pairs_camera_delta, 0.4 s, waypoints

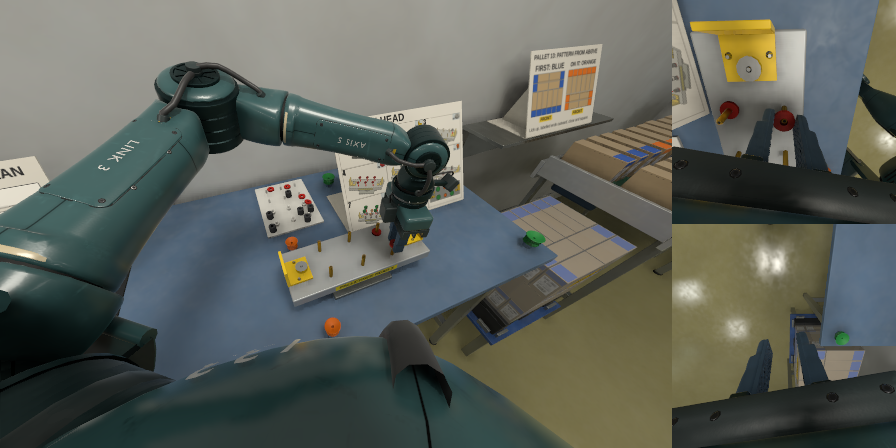R 480 4 241, 0 69 72, -58 -59 57, 29. L 129 37 483, 0 70 72, 14 71 -69, 23. Base. Head 15 46. Camera 1339, 0 -69 -72

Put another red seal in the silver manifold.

R: position x=+0 y=+0 z=+0 | L: position x=+0 y=+3 z=+4 rotation rx=-0.1 ry=+0.0 rz=+0.1 grip=-23 | base forward=+0 left=+0 turn_left=+0.0
